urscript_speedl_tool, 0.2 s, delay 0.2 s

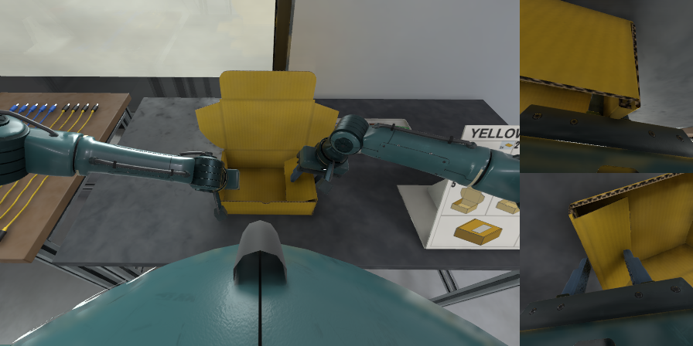R 124 506 381, -25 95 19, -97 -26 1, 56. L -106 538 391, 0 86 51, -100 -1 1, 9. Base. Head 0 52. Camera 564, 0 78 62, 100 0 0

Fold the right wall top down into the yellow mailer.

speedl(in_tool([0.006, -0.017, 0.028, 0.38, -0.56, -0.17]), a=5) # right
rq_move(160) # right
speedl(in_tool([0.000, 0.000, 0.000, 0.00, 0.00, 0.00]), a=5) # left
rq_move(255) # left
set_base([0.000, 0.000, 0.00])
set_head([0.00, 0.00])
